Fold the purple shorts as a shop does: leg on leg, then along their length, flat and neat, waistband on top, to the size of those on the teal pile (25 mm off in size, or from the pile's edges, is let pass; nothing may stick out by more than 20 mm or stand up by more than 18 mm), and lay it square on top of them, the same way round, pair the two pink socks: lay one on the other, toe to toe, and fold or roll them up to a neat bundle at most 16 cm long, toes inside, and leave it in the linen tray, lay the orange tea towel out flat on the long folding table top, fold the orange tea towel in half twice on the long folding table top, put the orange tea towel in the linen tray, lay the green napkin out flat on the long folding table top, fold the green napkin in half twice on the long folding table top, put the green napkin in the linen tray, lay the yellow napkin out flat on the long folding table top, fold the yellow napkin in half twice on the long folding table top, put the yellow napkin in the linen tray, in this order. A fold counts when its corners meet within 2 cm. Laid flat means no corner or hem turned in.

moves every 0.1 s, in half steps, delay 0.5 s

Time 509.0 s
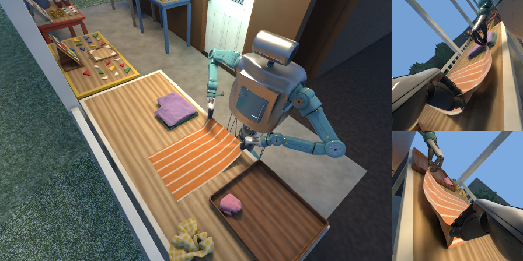C550 R535769505496596471486471405000t515540625i521552626m504552627e545708610 L585769438466594506593534485000t514462625i522452625m503452626e688713402

R515548514 L515546506499500494500
R513540510 L511538506
R508528506 L506526502500500497500
L503514500
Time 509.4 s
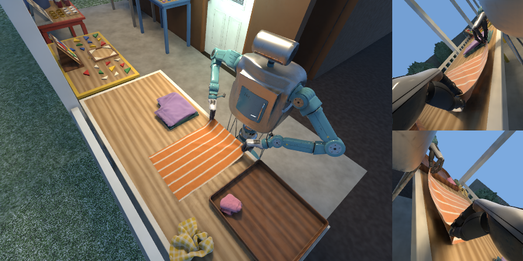C550 R539777509496595470488470405000t515540625i521552626m504552627e549708611 L589778439468595505593533485000t514462625i522452625m503452626e690716406

R500504503
hold
hold
hold
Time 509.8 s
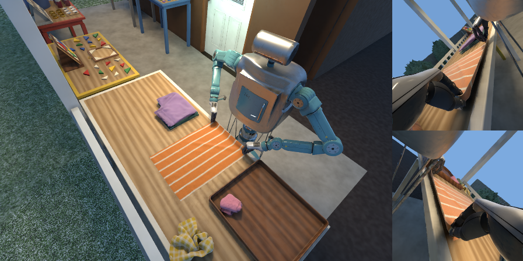C550 R542785511496595470488469406000t515540625i521552626m504552627e552711611 L592786440470595505594530485000t514462625i522452625m503452626e691719409

R499500502503500500500t503526489i498483493m500490495 L503500500t504475490i497513494m501506496
R499498504t501509495i499497497m500501497 L503500500500500497500t502491496i499499499m501495499
R499498504503500500500t500490499i499513501m500512499 L506498499t501509499i499483502m501484500
R499500504503500500500t499484499i499518500m501517499 L504496498500500497500t500516499i497479500m500482499
R500500503503500500500t500481500i499519499m500516500 L504496501500500497500t501519500i498480499m500484499
R502500504503500500500t500489500i500510499m500508500 Lt500510500i498490499m500491500
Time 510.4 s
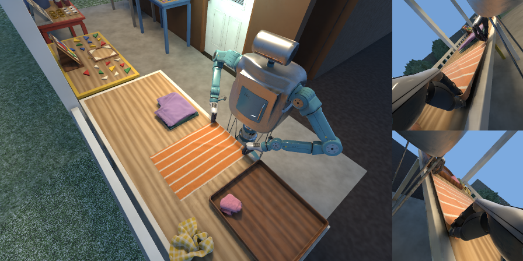C550 R542786512496595470488470405000t515540625i521552626m504552627e552711611 L592786440471595505594530485000t514462625i522452625m503451626e691719409

R500500503503500500500t500496500i500503499 L503500500i499497500m500497500
Ri500499500
Rt500501500 L500500500
L500500500501500498500
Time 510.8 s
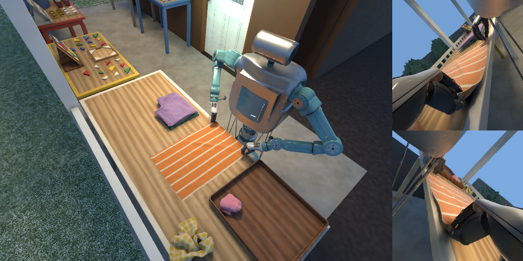C550 R542786513496596472488472405021t515530624i521565626m504566625e552710611 L593786440473596504595528485020t515471624i522435626m504435625e691718409

hold
hold
hold
R504490508506496499500 L510490500498500496500
